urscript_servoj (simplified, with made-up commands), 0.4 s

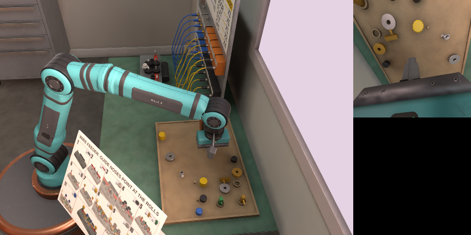R joints 42 17 81 0 82 -112, 637 -519 94, 1 0 -100, -94 34 0, 0. Base. Camera 192 -1101 1018, 32 63 -71, 90 -44 2
servoj([0.7351, 0.3053, 1.4056, 0.0044, 1.4228, -1.9563])
rq_move(255)
set_base([0.000, 0.000, 0.0000])

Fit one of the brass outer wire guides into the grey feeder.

servoj([0.7535, 0.3904, 1.2984, -0.0284, 1.4339, -1.9484])
rq_move(146)
set_base([0.000, 0.000, 0.0001])
